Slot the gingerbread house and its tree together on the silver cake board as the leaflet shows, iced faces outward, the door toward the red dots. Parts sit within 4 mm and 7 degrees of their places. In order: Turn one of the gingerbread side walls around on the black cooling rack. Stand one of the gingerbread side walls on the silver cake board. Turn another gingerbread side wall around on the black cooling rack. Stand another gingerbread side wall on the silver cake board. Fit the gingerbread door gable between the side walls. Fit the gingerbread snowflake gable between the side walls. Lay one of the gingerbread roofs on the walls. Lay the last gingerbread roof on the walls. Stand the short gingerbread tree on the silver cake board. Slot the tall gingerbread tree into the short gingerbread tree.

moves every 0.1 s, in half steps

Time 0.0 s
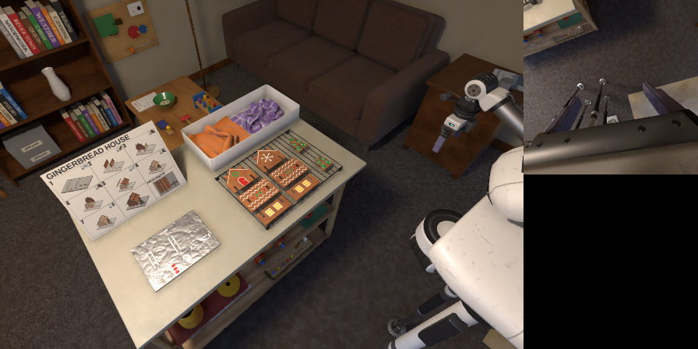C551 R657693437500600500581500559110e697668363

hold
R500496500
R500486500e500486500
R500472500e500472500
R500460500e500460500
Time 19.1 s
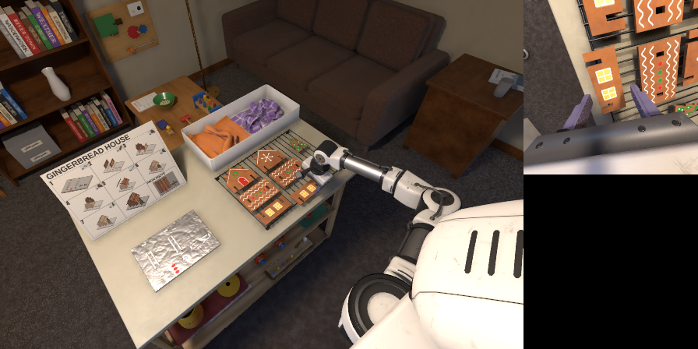C551 R541739430486598517436478573068e611668352

R508468483544500541500
R508472483546500540500
R509486482546500540500
R511496486544500541500
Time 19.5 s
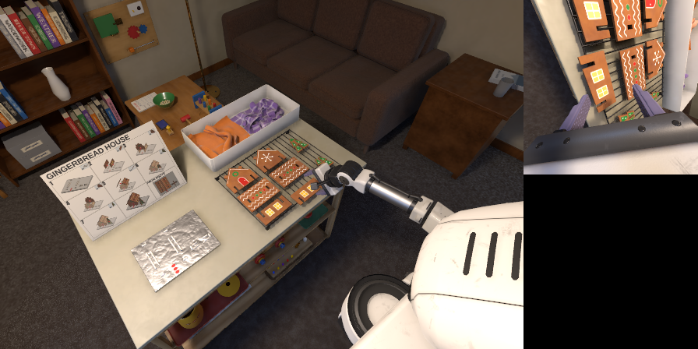C551 R543732426458577548449436558082e627680330

R510514489542498538500
R509528491538500533500e506592411
R505538496525500521500e498564444
R502538499511500510500e492536475
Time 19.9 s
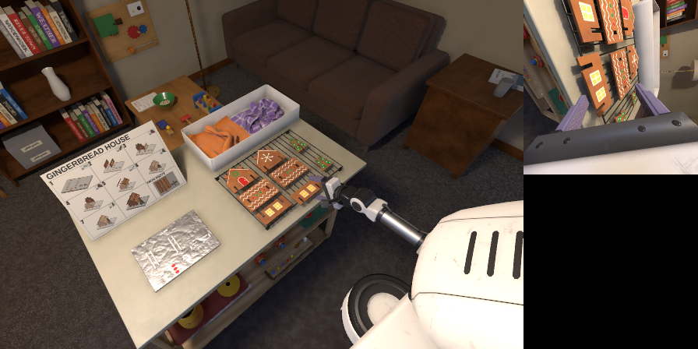C551 R544736424444553564465415540083e629698313

R500528500e495518494
Re499506498
hold
hold
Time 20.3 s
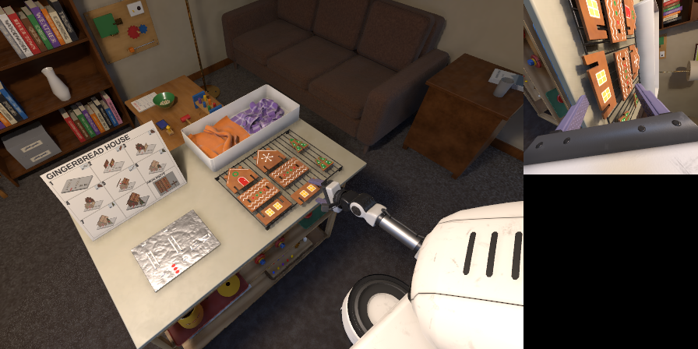C551 R544740424443550565467413537083e629700312

hold
hold
R492506511
R485510520
R480512523
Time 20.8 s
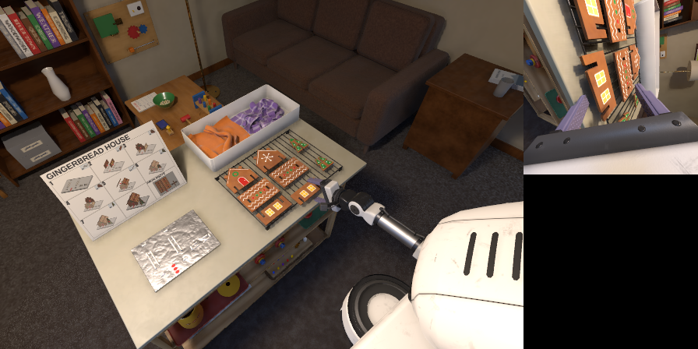C551 R543741426443550565467414538083e628701314

R483510519
R484508517
R487508515
R492506511
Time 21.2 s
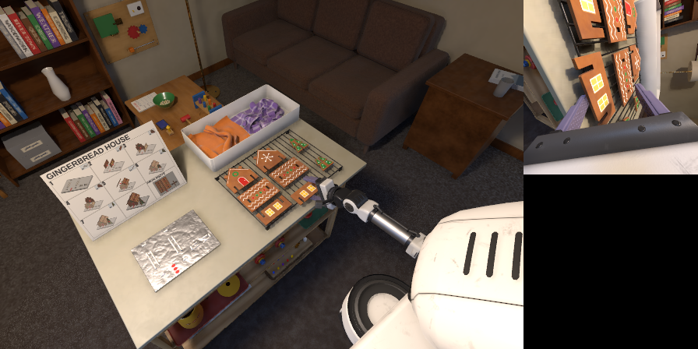C551 R540743430443550565467414538083e625703318

hold
hold
R502498499501500502460
R500500500501500502460
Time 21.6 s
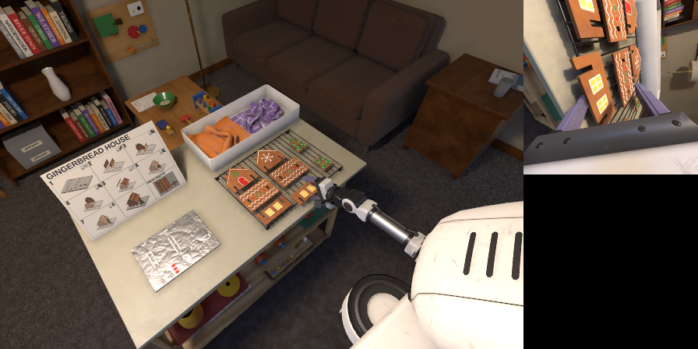C551 R539743430443550565467413538083e625703319

R500500500500500500460
hold
hold
hold
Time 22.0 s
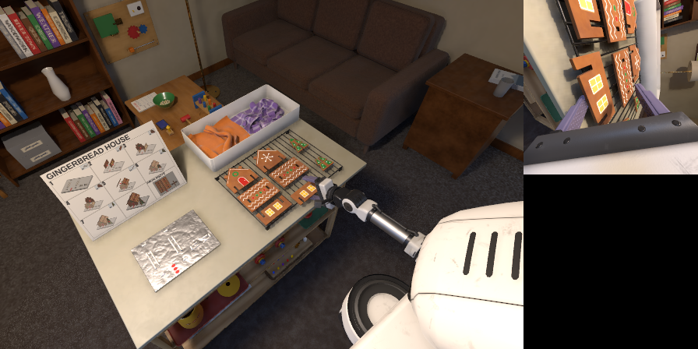C551 R539743430443550565467413538083e625703319

hold
hold
R500500500500500500460
R500500500500500500460
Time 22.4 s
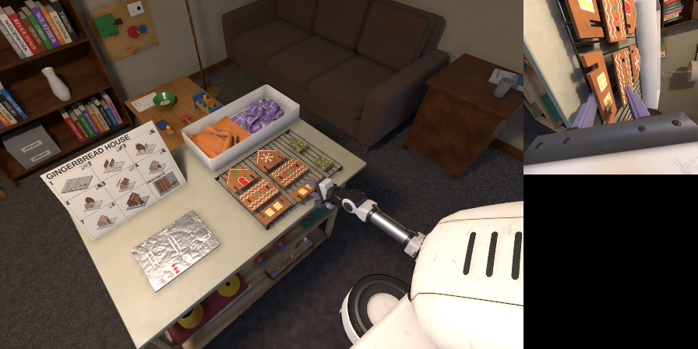C551 R539743430443550565467413538049e625703319

R500500500500500500472
hold
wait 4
R500500500500500500491
hold
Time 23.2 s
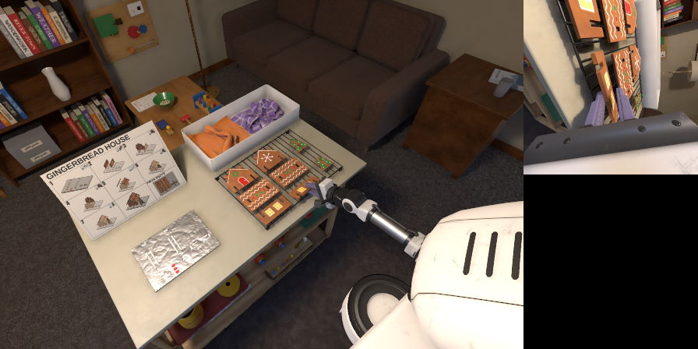C551 R539743430443550565467413538021e625703319

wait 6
R500500500500500500504
hold
hold
hold
hold
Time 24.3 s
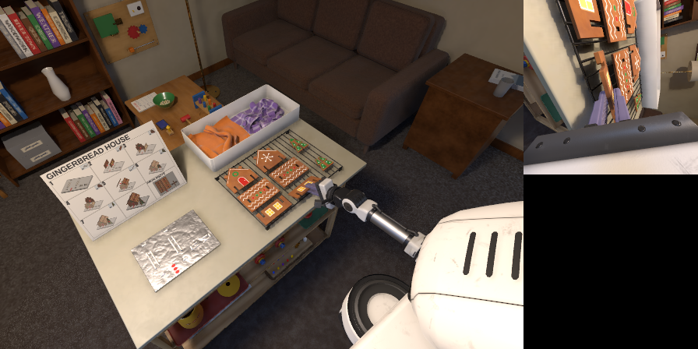C551 R539743430443550565467413538012e625703319

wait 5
R500500500500500500491
hold
hold
hold
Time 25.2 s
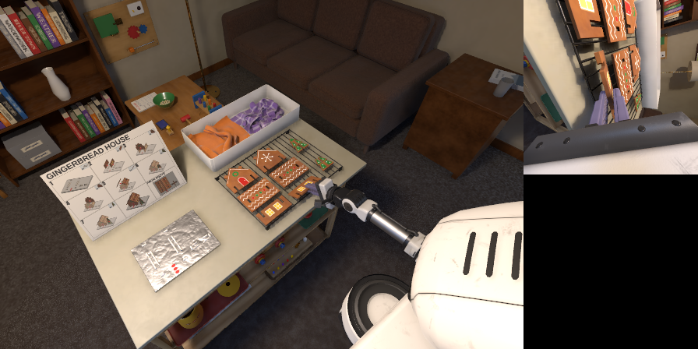C551 R539743430443550565467413538007e625703319

hold
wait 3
R500482500
R500466500
R502460499
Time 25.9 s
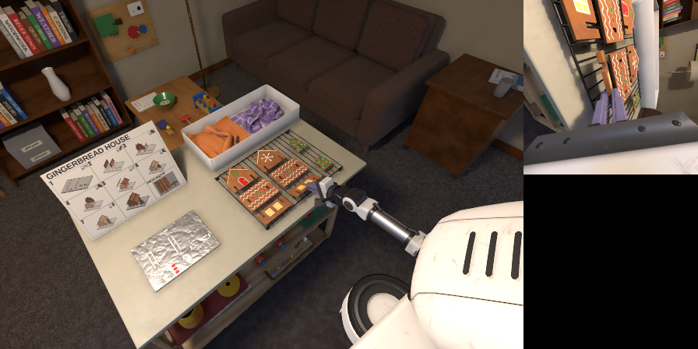C551 R539740430443550565467413538006e625702319

R502468499
R500480500
R500492500
hold
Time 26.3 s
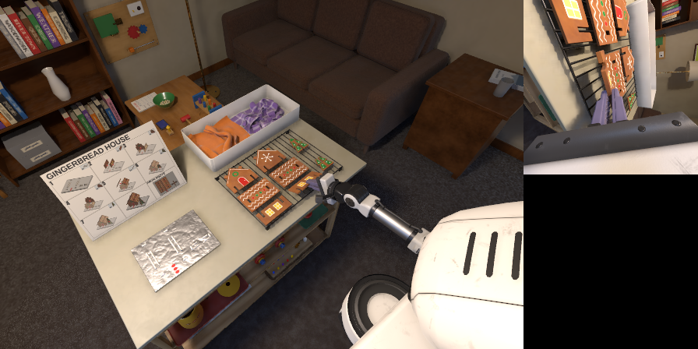C551 R539736430443550565467414538006e626700319

hold
hold
R478496491494500496500
R453490480489502490500
R426484469482504484500
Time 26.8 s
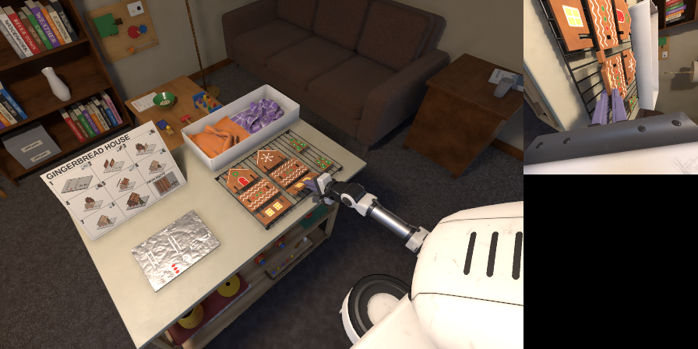C551 R537735429444553564465415540006e625700322

R413482461477504480500
R405480459474506477500
R402482458474510477500
R401482459472514478500
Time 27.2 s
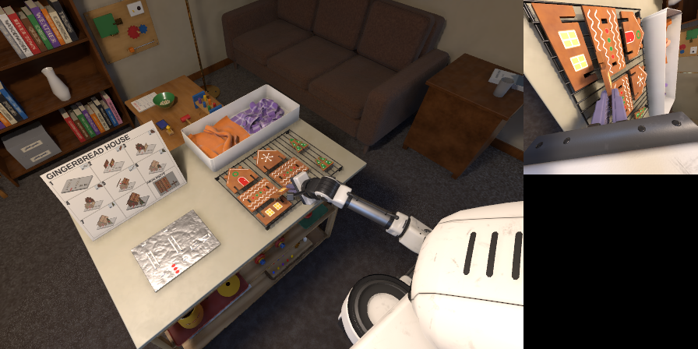C551 R517731421457572555455430556006e617696338

R401482459473516480500
R402482458474518482500e403454603
R402484456472520482500e391456596
R400484457473524484500e377462587
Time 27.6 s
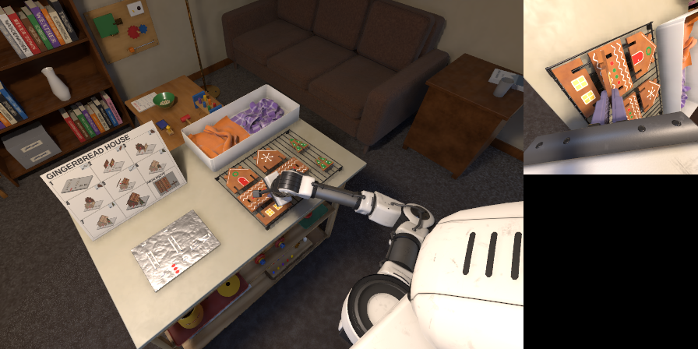C551 R497728412473586544455449574006e598688358

R397484456473528486500e369470573
R399488455474534488500e365476560
R401490454475536490500e365482546
R401494454476540491500e365490533
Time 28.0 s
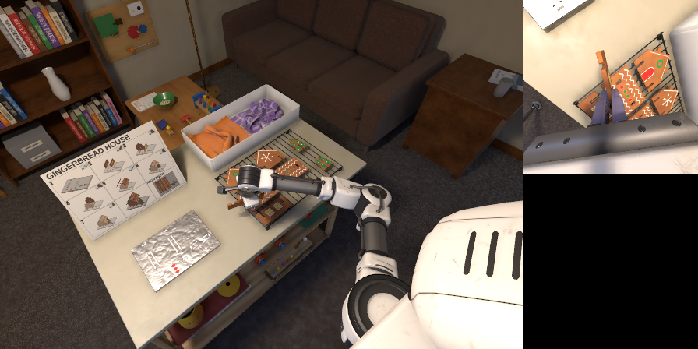C551 R477725403490595531470468590006e571683371

R401496454478542495500e368494520
R400498452479546497500e373498507
R400502452479548499500e377500498
R398506453483552501500e380502490
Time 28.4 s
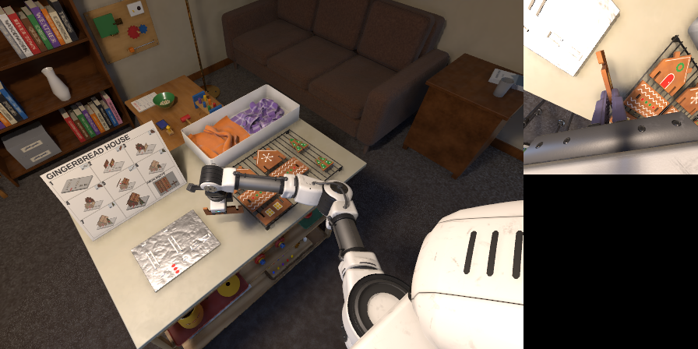C551 R457725394500599517499483599006e545682374

R396510454486554502500e386506483
R395510452486556504500e389506475
R395512452486558504500e392504469
R394516453489560505500e398504462
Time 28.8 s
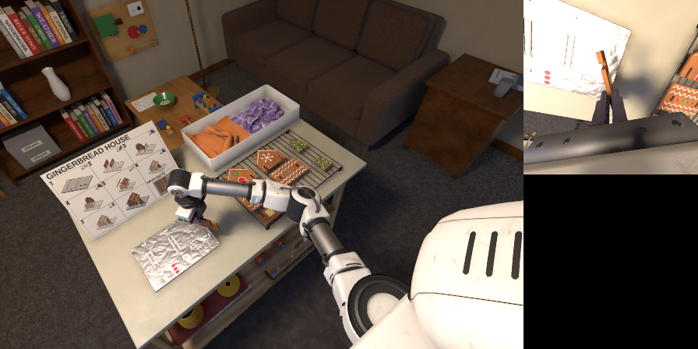C551 R436727384503600506538493592006e522683369

R394520453492560506500e400504457
R397524456496558506500e407502453
R410528463498554505500e418500453
R438534476498538505500
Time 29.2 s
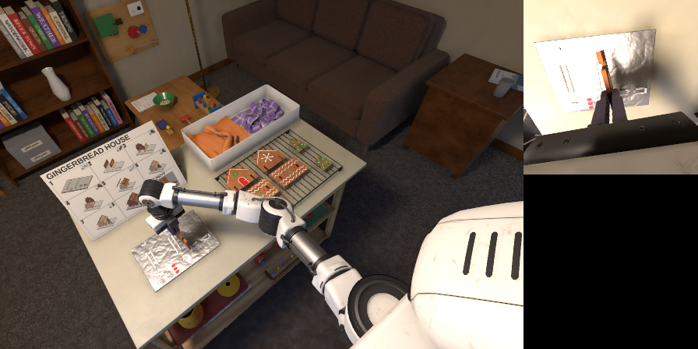C551 R417731376502600501568498573006e503683360

R471536490499520503500
R493526499
hold
hold
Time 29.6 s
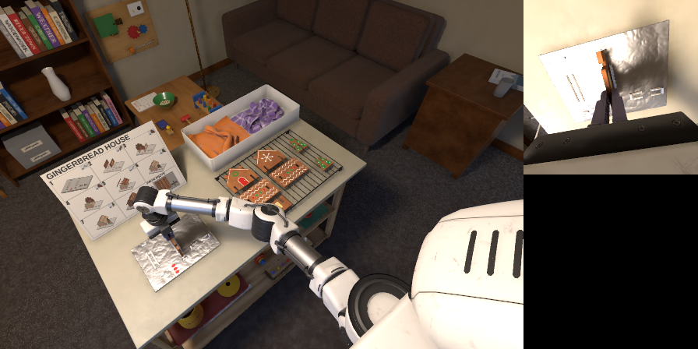C551 R412737374501600500577499563006e499685357

R500498500501500502500
hold
hold
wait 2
R501502502
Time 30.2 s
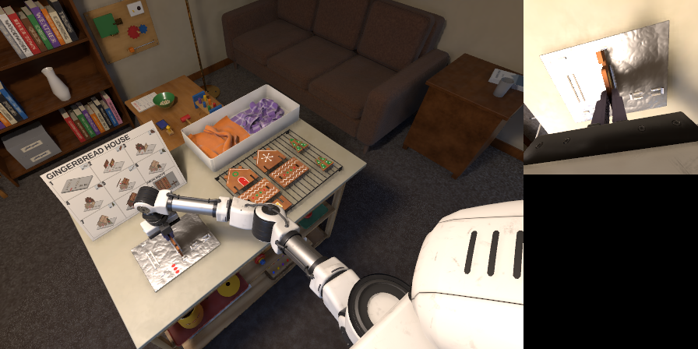C551 R411737374500600500577500563006e500685357

R501506502
R501510502
R500510500
R500510500
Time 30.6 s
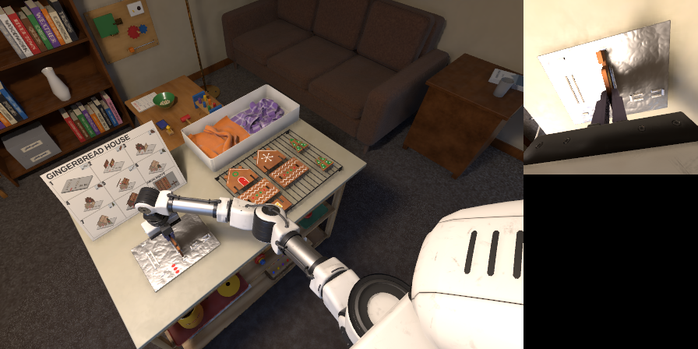C551 R412738374500600500577500563006e500686357

R502510499
R502510499
R500508500
R500508500
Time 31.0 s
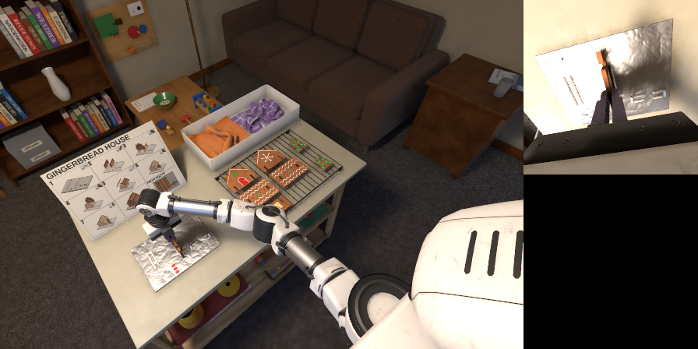C551 R412740374500600500577500563006e500687357

R500508500
R500508500
hold
R500500500
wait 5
R500500500500500500513
hold
hold
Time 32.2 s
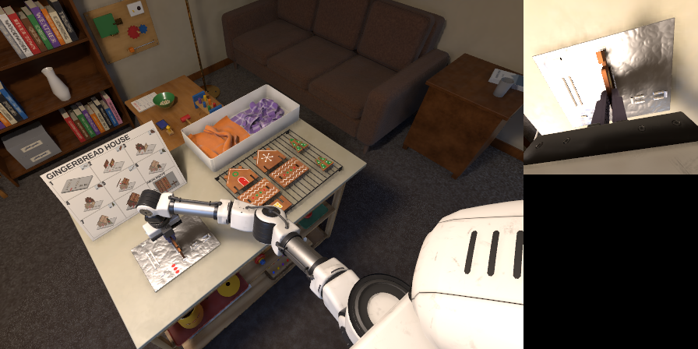C551 R412741374500600500577500563006e500688357

hold
hold
hold
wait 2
R501476502
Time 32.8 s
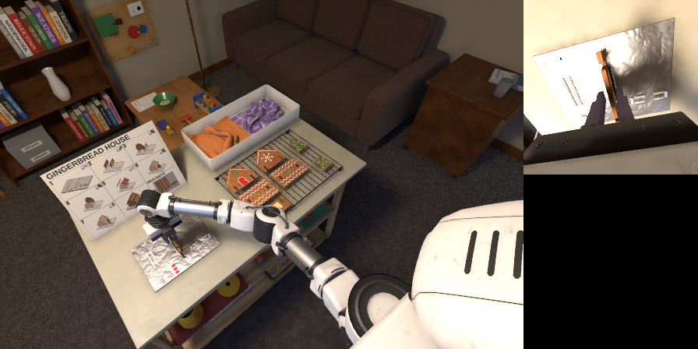C551 R412741374500600500577500563019e500688357

R508452503499494498500
R532434511500476500500
R561436522498458501500
R585446535500450500500
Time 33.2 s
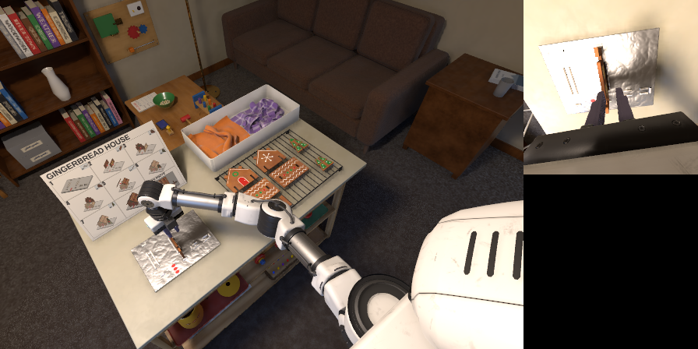C551 R418730376500600500567500574019e506684361

R598458538499448498540e591492548
R604470537499448498540e602482547
R607478535499448498540e606476543
R609486535500450500540e610470536
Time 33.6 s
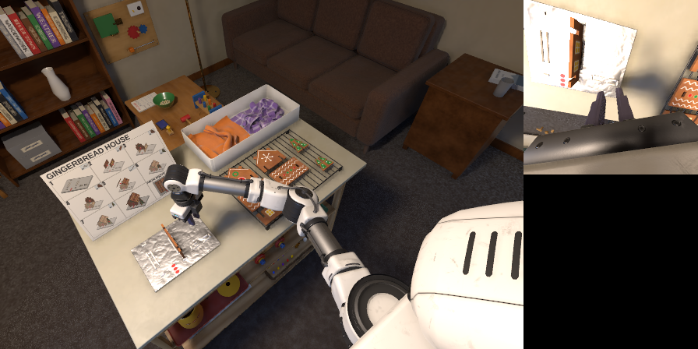C551 R438723384500600500537500593025e525682370

R609496535499452498540e612474527
R611502538499454498531e608484518
R610510536497454499500e604500508
R610514536497454499500e603510502
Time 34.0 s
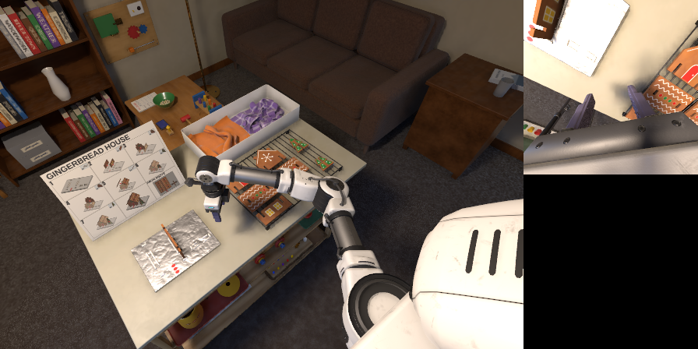C551 R460723391500600500505500600059e547679374

R609518535499454498500e599510495
R607522535500452500500e597510490
R606526536500450500500e594510484
R603536535500448500500e588514480
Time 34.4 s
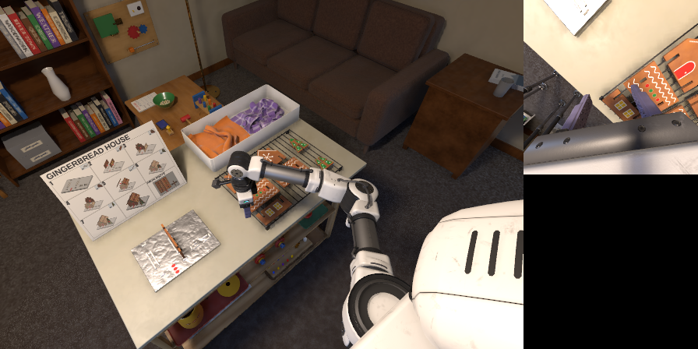C551 R482727398500600500472500596070e567681372

R599538535500446500500e580512478
R588548531499448498500
R575552527499452498500
R551552518500466500500
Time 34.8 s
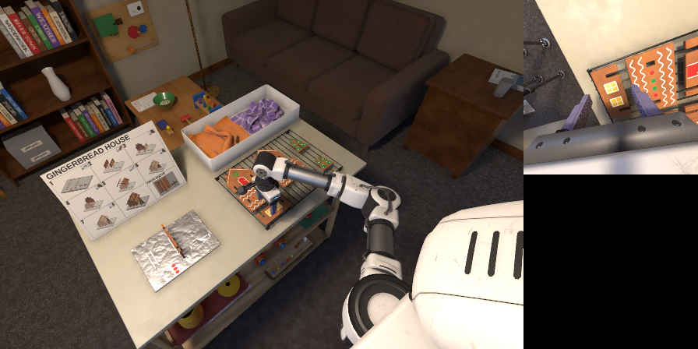C551 R499736404500600500440500580070e582684368

R525544510500482500500
R508528503
hold
hold
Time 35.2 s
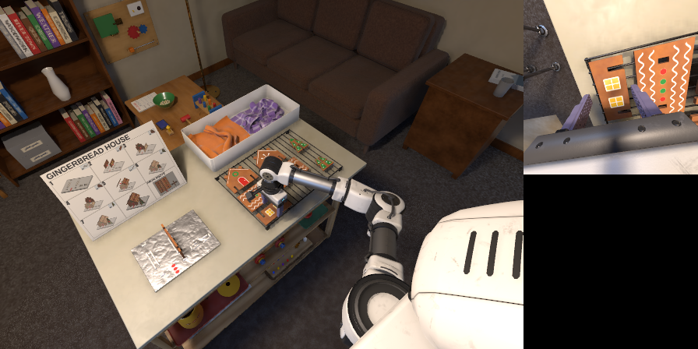C551 R503742405500600500434500575070e584687366

hold
hold
R497518504
R496534506
R495542504
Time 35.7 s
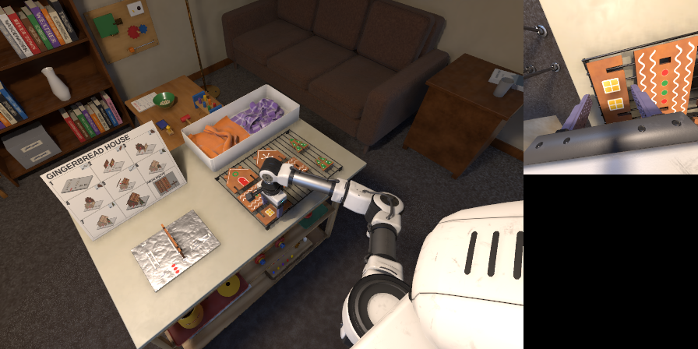C551 R503746406500600500434501575070e583689366

R499532503e499508498
R500518500
hold
R500500500
R500500500500502500487
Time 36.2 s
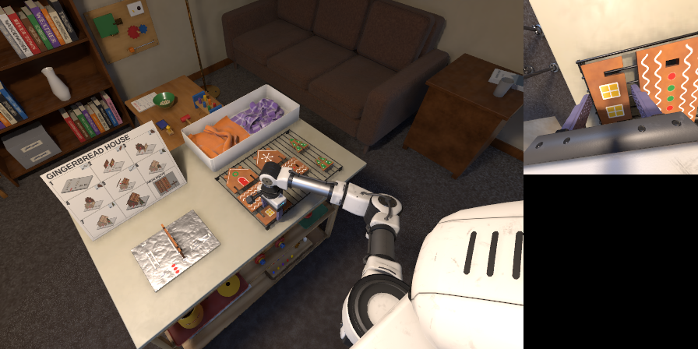C551 R502750406500600500434500575070e583690366

hold
hold
hold
hold
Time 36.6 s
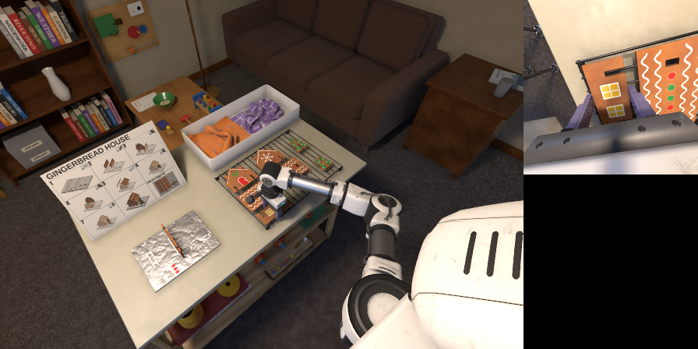C551 R502750406500600500435500576059e583690366

hold
R500492500
R498476501
R498464501
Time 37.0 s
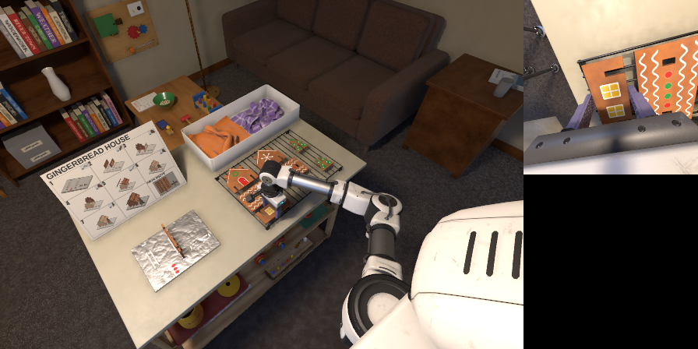C551 R502747406500600500435500576059e583689366

R498464501
R501474502
hold
hold
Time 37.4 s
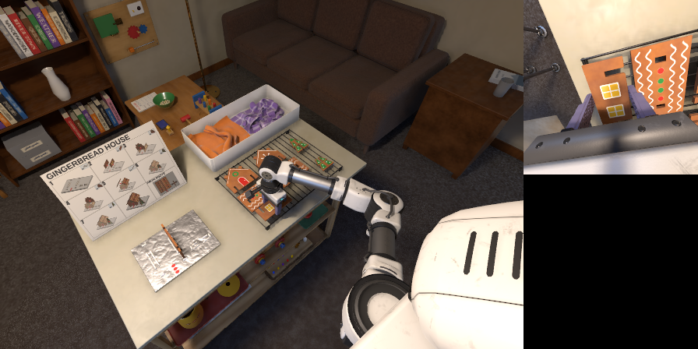C551 R502743407500600500435500576059e583687366

hold
R502500499500514500500
R504500498500532500500
R505500497500554500500
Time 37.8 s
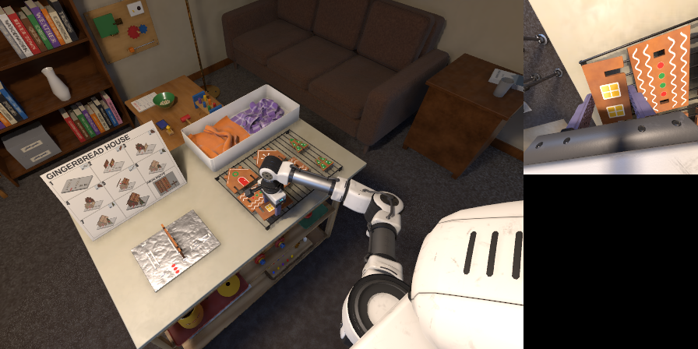C551 R503743406500600500446501584059e583688366

R505498497500570500500e506510493
R507496497500584500500e507510492
R510496498502592499500e507514492
R509498496500596500500e506522490
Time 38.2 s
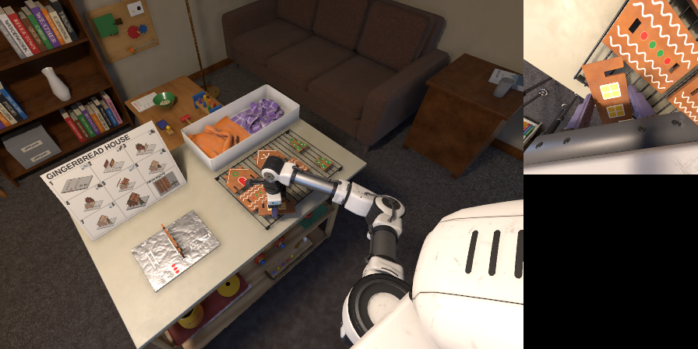C551 R504742406500600500502500600059e584690365

R508496498500598500500e503522492
R507496497500598500500e501522493
R507498497500596500500e500524491
R507500497500596500500e499524489
